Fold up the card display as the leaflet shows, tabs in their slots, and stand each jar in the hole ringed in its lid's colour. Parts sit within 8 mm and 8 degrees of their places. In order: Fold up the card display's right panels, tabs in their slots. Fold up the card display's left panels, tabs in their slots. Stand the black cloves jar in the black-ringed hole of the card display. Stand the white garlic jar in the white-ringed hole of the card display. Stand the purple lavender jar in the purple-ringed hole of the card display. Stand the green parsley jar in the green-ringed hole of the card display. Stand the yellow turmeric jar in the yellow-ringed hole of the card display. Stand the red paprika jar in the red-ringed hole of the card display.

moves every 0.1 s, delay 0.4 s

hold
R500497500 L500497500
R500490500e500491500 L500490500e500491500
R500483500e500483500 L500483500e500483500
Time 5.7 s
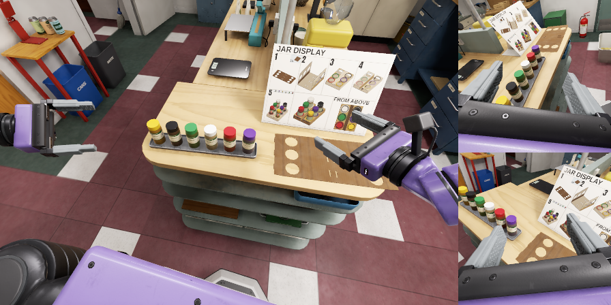C554 R560583329460530587583471548094e633564214 L421586335593524528516541410094e372575235

R500479500e500477500 L500479500e500477500
R500482499e500480500 L500482500e500480500
hold
L500495500
hold
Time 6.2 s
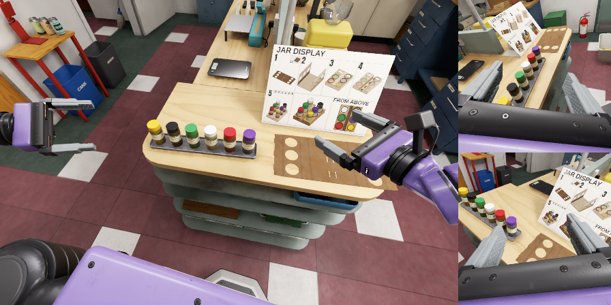C554 R560582329460530587583471548094e633564214 L421585335593524528516541410094e372575235

hold
hold
B500500497
B500500490
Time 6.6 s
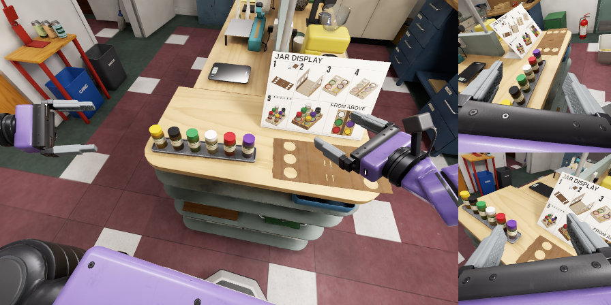C554 R560583329460530587583471548094e633564214 L421587335593524528516541410094e372575235

B500500480
R501500500 L501500500 B500500470
R502500500 B500500462
L502500500 B500500454
B500500447
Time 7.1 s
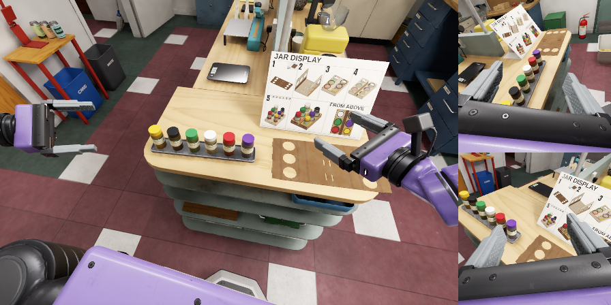C554 R560583329460530587583471548094e633564213 L421586335593524528517541410094e372575236

B500500439
L501500501 B500500433
R501500499 B500500428
B500500424
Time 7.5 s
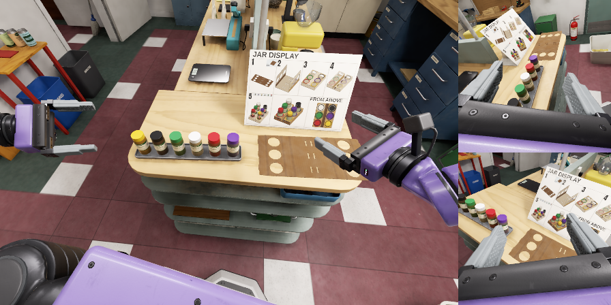C554 R560583329460530587583471548094e632564211 L421587335593524528516541410094e372575238

B500500420
B500500417
B500500416
B500500415
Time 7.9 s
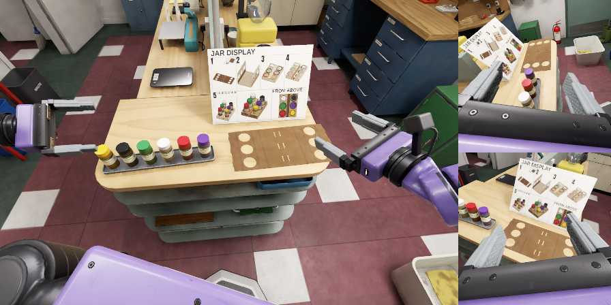C554 R561583329460530587583471548094e633564214 L422587335593524528516541410094e372575235

B500500415
B500500416
B500500418
B500500422
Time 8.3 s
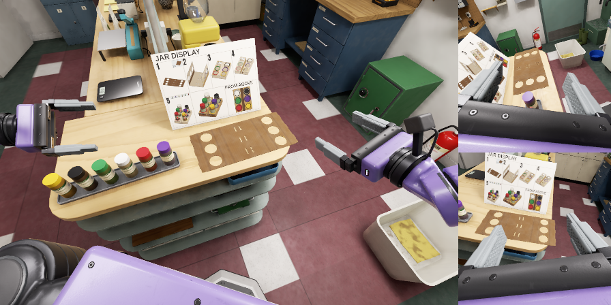C554 R561583329460530587583471548094e632565210 L422587335593524528516541410094e372575239

B500500426
B500500432
B500500437
B500500444
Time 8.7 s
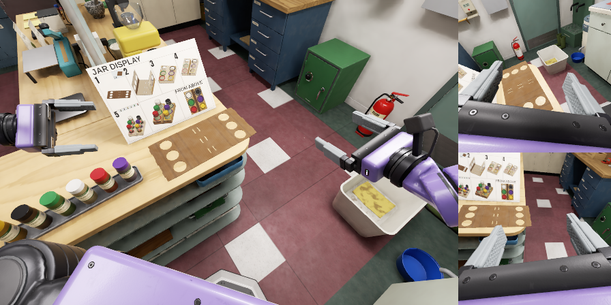C554 R561583329460530587583471548094e632565214 L422587335593524528516541410094e372575235

B500500451
B500500460
R499500501 L499500499 B500500468
B500500477
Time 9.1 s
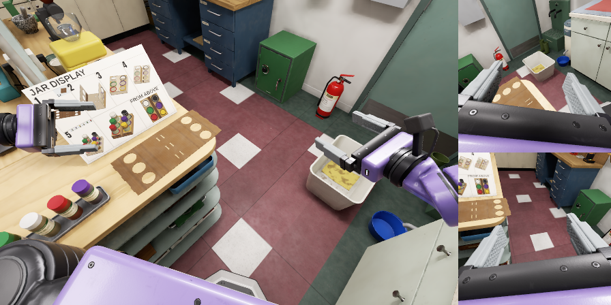C554 R561583329460530587583471548094e632565211 L422587335593524528516541410094e372575238

B500500485
L498500499 B501500495
R499500500 B506500509
B515500526
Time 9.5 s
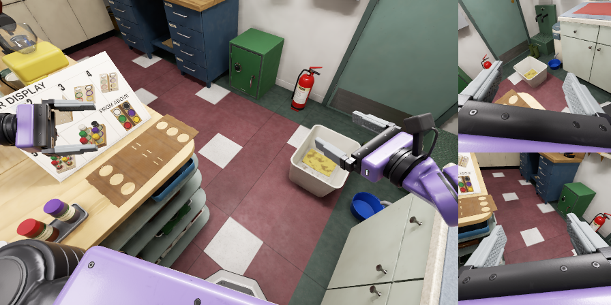C554 R561583329460530587583471548094e632564214 L422587335593524528516541410094e372575235

B525501543
R499501505 L499501504 B534502556
B540502566
R498501504 L499501502 B543503570
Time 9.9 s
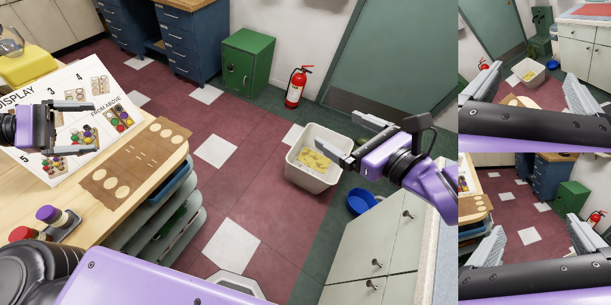C553 R560583329460530587583471548094e633564215 L421586335593524528516541411094e372576236

B544503572
B542503569
R499499499 B538502560
B531502549
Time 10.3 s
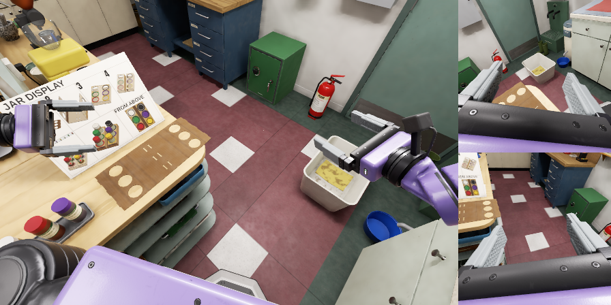C554 R560583329460530587583471548094e632564215 L421586334593524528517541410094e372575235

B522501535
B511501519
R501498495 L500498497 B503500509
L501498497 B498500513
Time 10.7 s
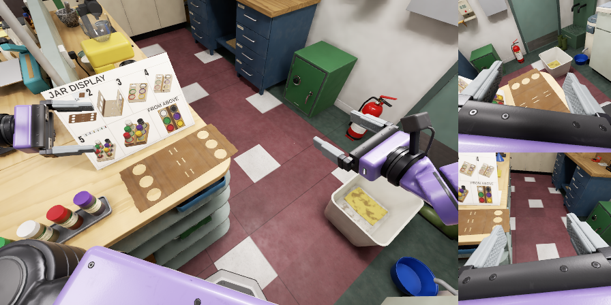C554 R560583329460530587583471548094e632563215 L421587334593524528517541410094e372575234

B495500527
L500500500 B493500543
R498500501 L498501500 B492500555
B491500565
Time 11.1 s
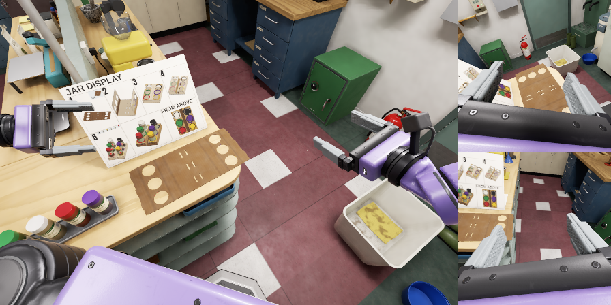C554 R560583329460530587583471548094e633563214 L421587334593524528516541410094e372575234

R498499500 L498500498 B490500571
B489500576
B488500579
R500500500 B488500579
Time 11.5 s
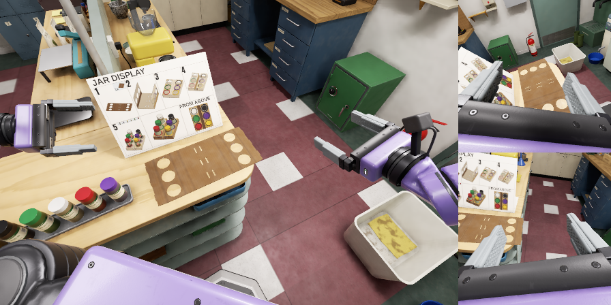C554 R560583329460530587583471548094e632564214 L421586334593524528516541410094e372575235

B489500576
B490500570
B491500561
B492500550
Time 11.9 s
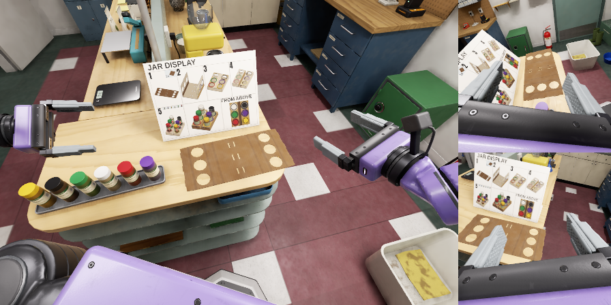C554 R560583329460530587583471548094e633563215 L421587334593524528516541410094e372575235

R502500499 B494500537
B496500523
L502500501
R502501500 L503500502
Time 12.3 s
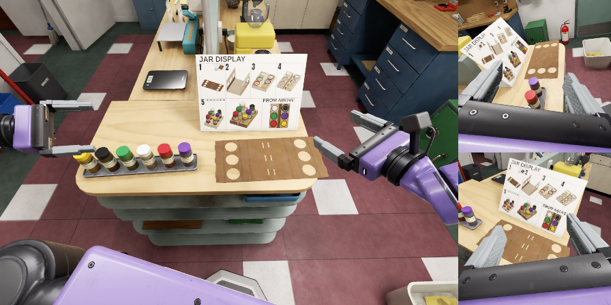C554 R560583330460530587583471548094e633563215 L421587334593524528517541410094e372575235

hold
hold
hold
hold
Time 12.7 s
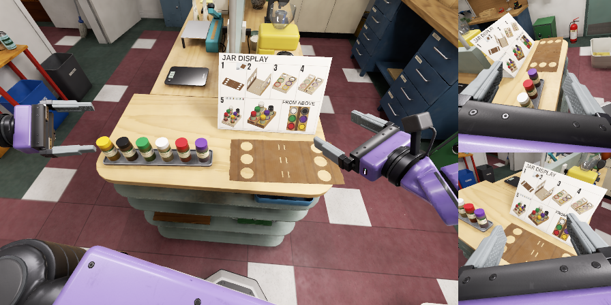C553 R560583329460530587583471548094e633564215 L421587334593524528517541411094e372575235

hold
hold
hold
R501501500
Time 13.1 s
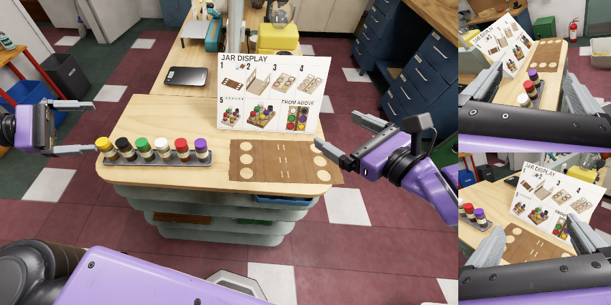C554 R560583329460530587583471548094e632564214 L421587335593524528516541410094e372575235

R502503501499501500500
R504507502498502501500
R507512504497504501500
R510517506497506501500
R512521507496507501500e501503505
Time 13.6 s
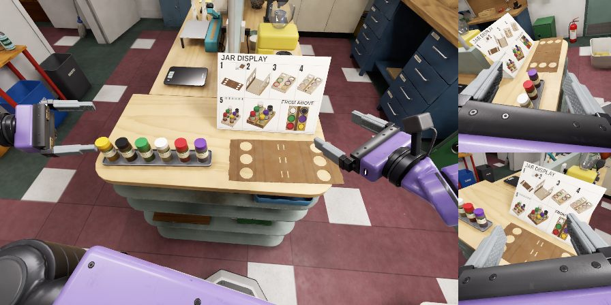C554 R560583329460530587583471548094e632564214 L421587335593524528516541410094e372575235

R514525508495508502500e501507507
R516529509495510503500
R519532509495511503500
R520535509495513504500
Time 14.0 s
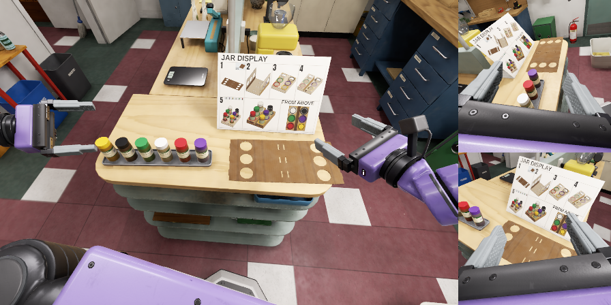C554 R563587330464532588585473545094e633564215 L421587335593524528516541410094e372575235

R521537508496513504500e501509509
R522539507496514505500e501513509
R522540506497515506500e501517508 Le501501500
R521541504499516508500e501516508
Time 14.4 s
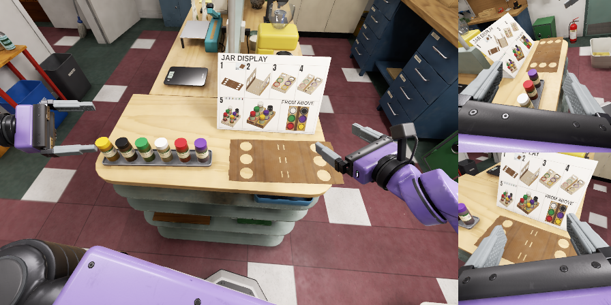C554 R568597333472536589590478537094e633566217 L421587335593524528516541410094e372575235

R520541503500516509500e500518508 Le501503500
R519541501502516510500e499519507
R517540498503515510500e499521505
R516539495505515511500e498524503
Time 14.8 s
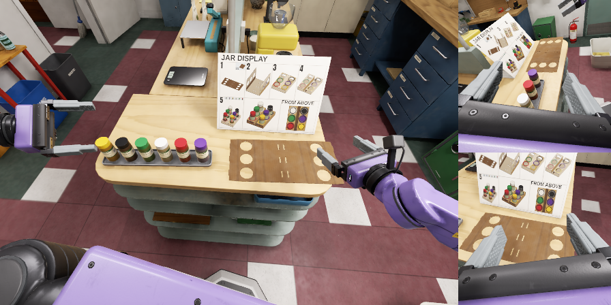C554 R576611336486538591597486521094e633571221 L421587335593524528516541410094e372576235

R513537492506514512500e498524501
R511536490507513514500e497525499
R508534487509511515500e496525498
R505532484510510515500e496525495
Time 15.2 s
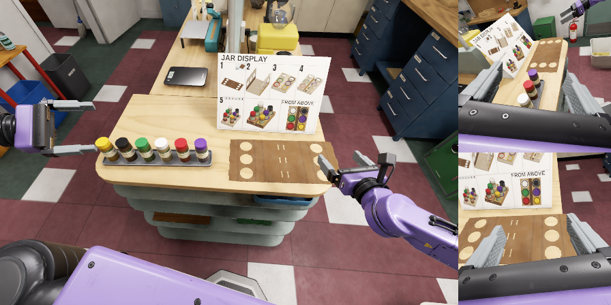C554 R581622336496536593600495506094e633575223 L421587335593524528516541410094e372576235

R503529481510509516500e495525492
R500526479511508516500e495524491
R499524477511506516500e494523489
R497522475511505516500e494521487
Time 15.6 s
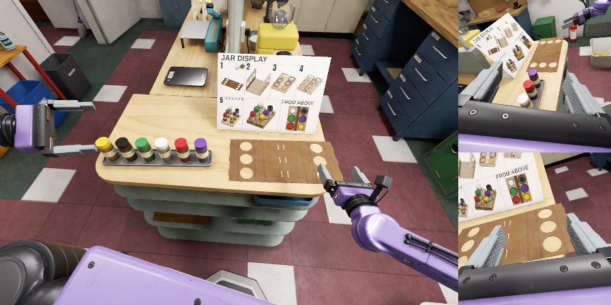C554 R584634333505528596599511492094e632583223 L421587335593524528516541410094e372576235

R496520474510504516500e494519486
R495517473510503515500e494517485
R494515474510501514500e494516485
R494513474509500513500e494513486
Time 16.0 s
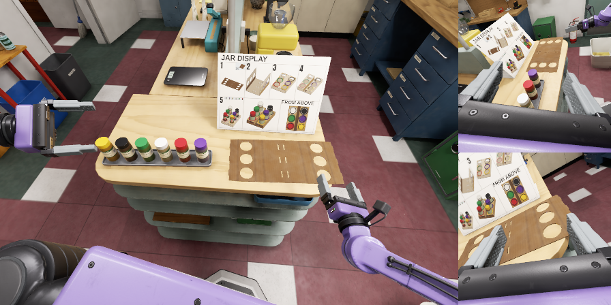C554 R584642326509518598595529486094e631591220 L421587335593524528516541410094e372576235

R494511476508500513500e495511486
R494509478507500511500e495509488
R494508480506500510500e496508489
R495506483504499508500e496506491
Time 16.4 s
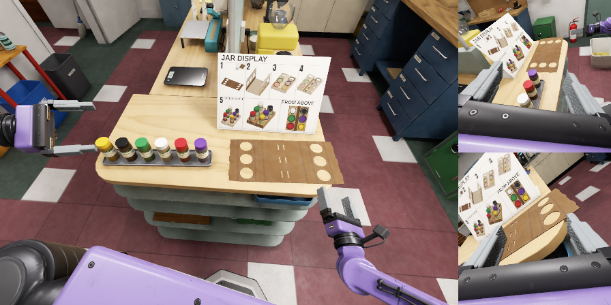C554 R583648318509509599588546488094e629596215 L421587335593524528516541410094e372576235

R496504487503499506500e497504492
R497503491502499504500
R498502494
R499501497501500501500
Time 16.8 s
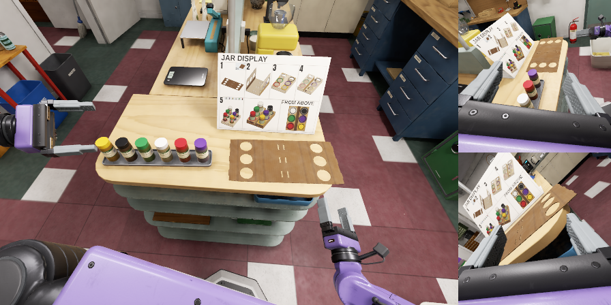C554 R581651311508502600581557492094e627600211 L421587335593524528516541410094e372576235

hold
hold
hold
hold
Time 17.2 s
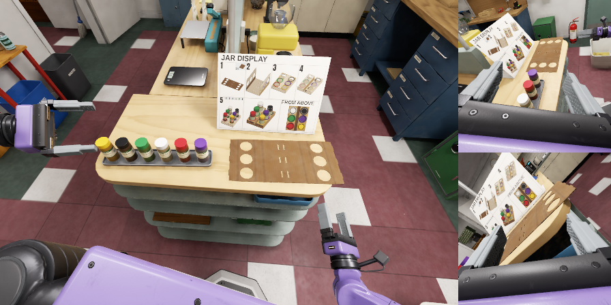C554 R580652308507500600579561494094e626601209 L421587335593524528516541410094e372576235

L502499503500500499500
L506497510500499498500e498497508
L511495518499498497500e496496514
L517493528499496495500e495495521
L523492537498495493500e494495531
L530490546498494491500e493493538
L537491553497492491500e495493546
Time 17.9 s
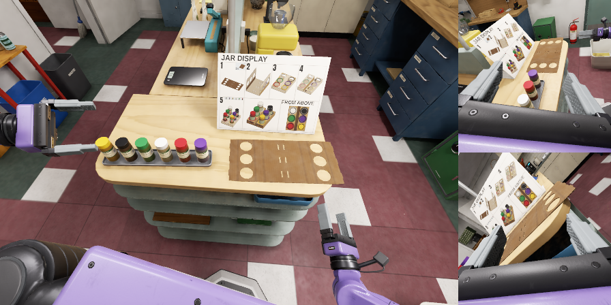C554 R580652308508500600579561494094e626601209 L422587335593523528517541410094e372576236

L544494560496491490500e497495552
L551496565494489490500e500496559
L558501568493487490500e505497564
L565508569491486490500
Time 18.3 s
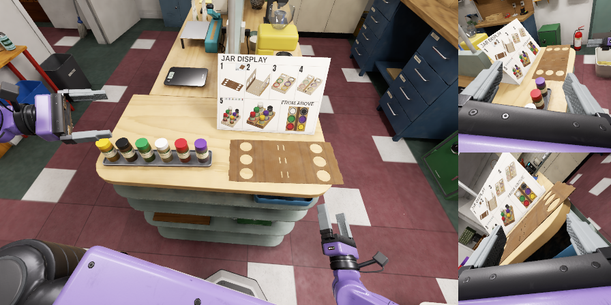C554 R580652308508500600579561494094e626601209 L428584346593518532523538411094e370575245

L571516567489484491500
L577525563487483493500
L582534557485482496500
L586543548484482499500
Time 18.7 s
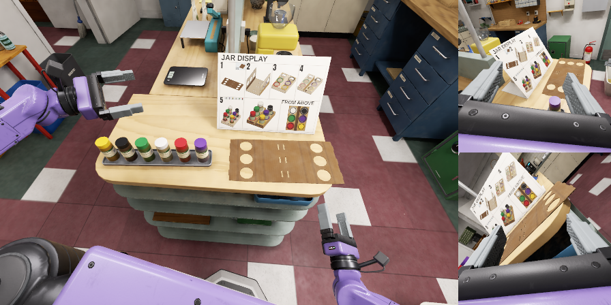C554 R580651308508500600579561494094e626601209 L444582365591510540536530412094e370572263

L588551537482482502500
L590558524481482504500
L589563510480483506500
L587566496480484508500
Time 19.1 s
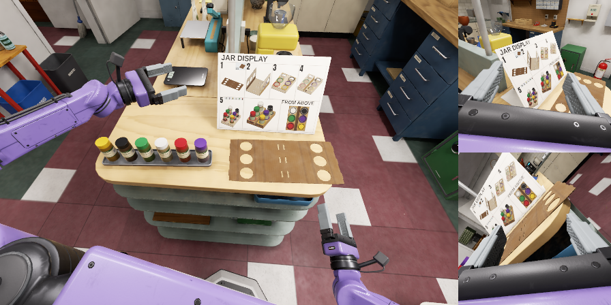C554 R580651308508500600579561494094e626601209 L467588386584508553552514416094e377573286

L582566482480485511500e566520545
L577565470480487513500e566519537
L570562459481488514500e566519530
L563558451482490514500e564518523
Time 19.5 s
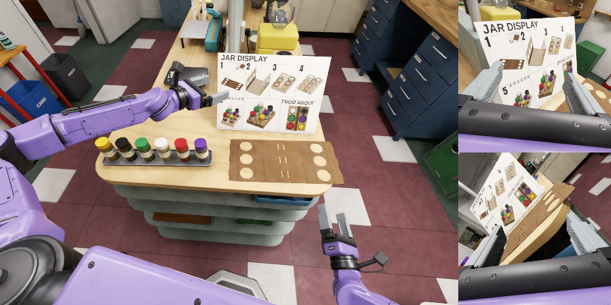C554 R580652308508500600579561494094e626601209 L499608396571525566568499427094e397579311

L554552447483492514500e560515517
L546545446485494514500e555515511
L538537447486495513500e549513507
L530530452489496512500e543510504
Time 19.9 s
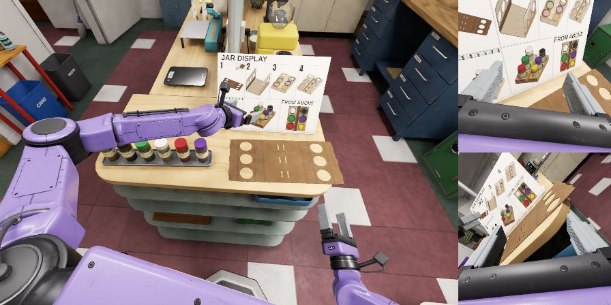C554 R580652308508500600579561494094e626601209 L520626389559545568577494437094e413584320

L523523458491497510500e536508502
L517517466493498508500e527507500
L511511476495499505500
L506506486497499503500
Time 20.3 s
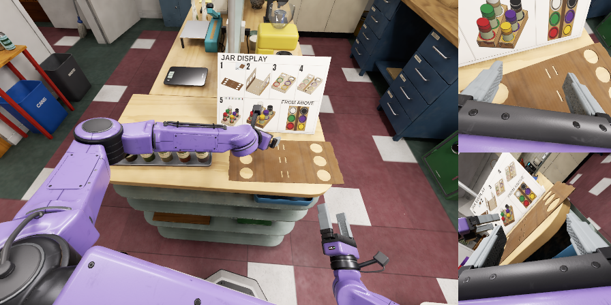C554 R580652308508500600579561494094e626601209 L536642373545564562583496444094e431589324

hold
hold
hold
R500501500500500500468 L500503500500501500460
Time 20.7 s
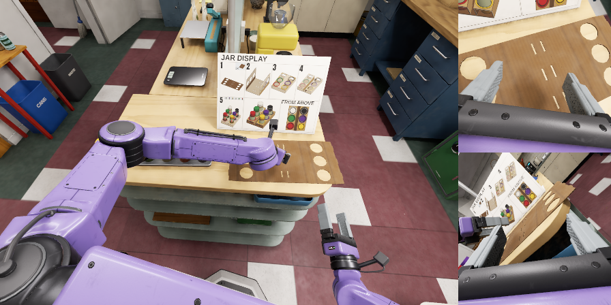C554 R580651308508500600579561494094e626601209 L543648361537573558585500447094e440591325

R500506500 L501519500500501500460
R499512500 L500537500500501500460
R499516501 L500542500500501500483
R499518501 L499534500
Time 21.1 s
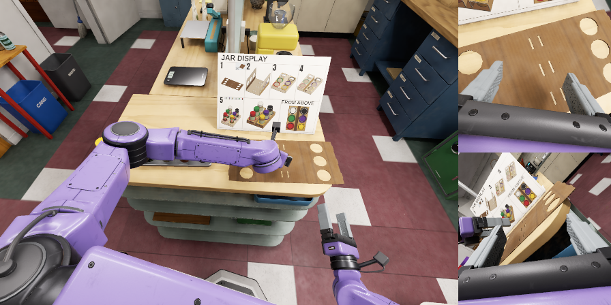C554 R580652308508500600579561494094e626601209 L543649359535574557585500447094e442591325

R500519501 L495519494
R500519501 L489509487500501500500
R499519502 L480505476499502500500
R499518504500501500500 L473506468
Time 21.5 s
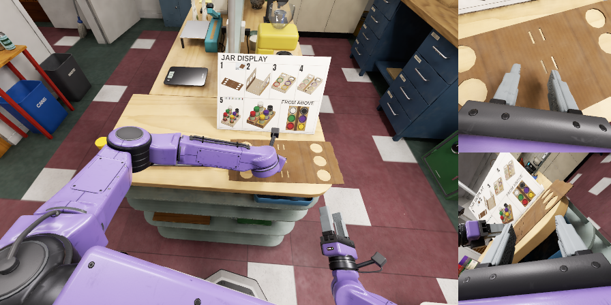C554 R580654308508500600579561494062e625603210 L543657359536574557584500446044e443595323

R499513507 L468506463499502501500
R500507508 L467506462498502501500e469501496
R500503507 L470506466498502502500e472502495
R501501504 L476506472
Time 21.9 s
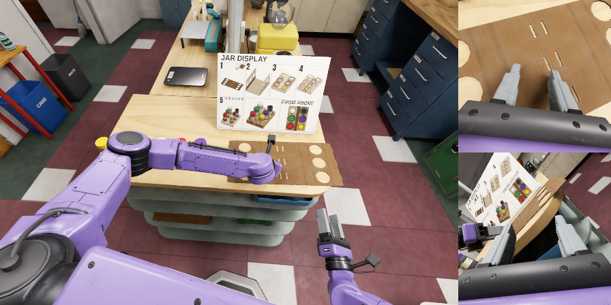C553 R580660308508500600579561494062e624607211 L541661356537573557584500446044e440597323

L484506482498501502500
hold
hold
hold
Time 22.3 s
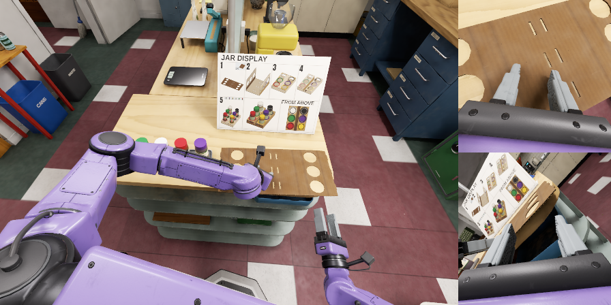C554 R580664310508500600579561494062e622609213 L532661345539573557582500443044e430597322

hold
R503499510500499500500e500501501 L497507498
R506499520500498500500e500501505 L497509498
R507499531e498505510
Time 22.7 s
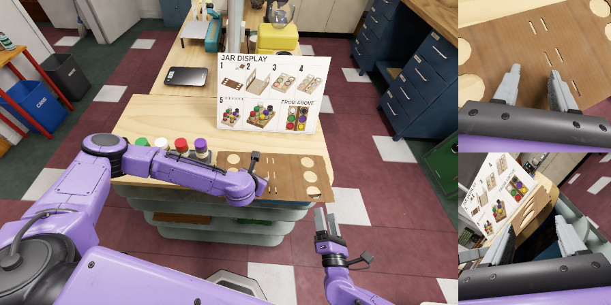C553 R580664311509500600579561493062e622609213 L529661341539573556582500442044e427597321

R505500535e496507513
R503500528
R502499518499499500490
R502492508
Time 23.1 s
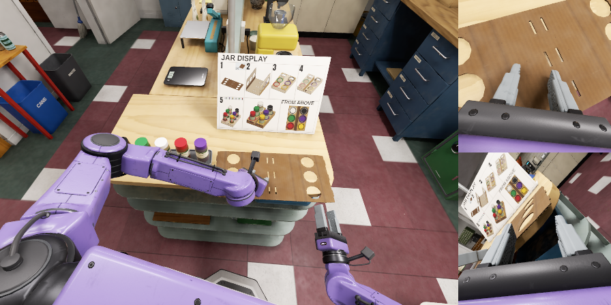C553 R581664314507500600579561494062e622610214 L529661342540573556582500442044e427597321

R504484503499500500476
R505476501
R503471501500500500486
R500467501
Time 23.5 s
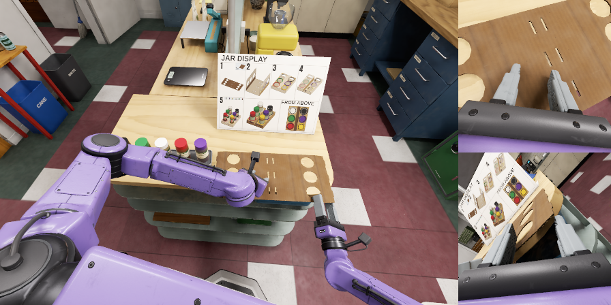C553 R582664322506500600579561495052e621612217 L529661341540573556582500442044e427597321

R494464502501500500490
R487463502
R483466502500500500500e503494497
R486475502
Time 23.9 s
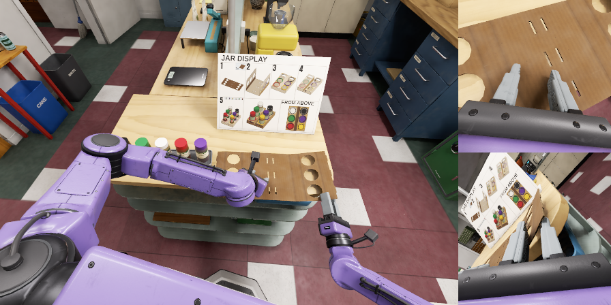C553 R583655323506500600579562495022e624606216 L529661342540573556582500442044e427597321

hold
hold
hold
hold
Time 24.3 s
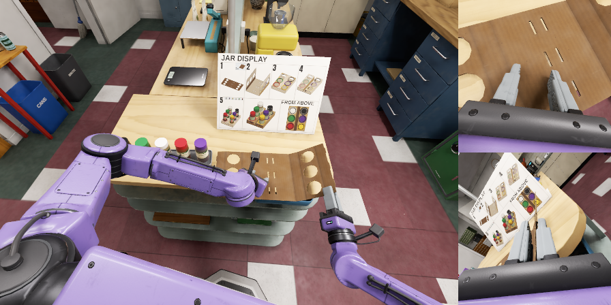C553 R580645323507500600579562495012e626603216 L529661342540573556582500442044e427597321

hold
hold
hold
R499500502
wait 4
R500501500500500500487
hold
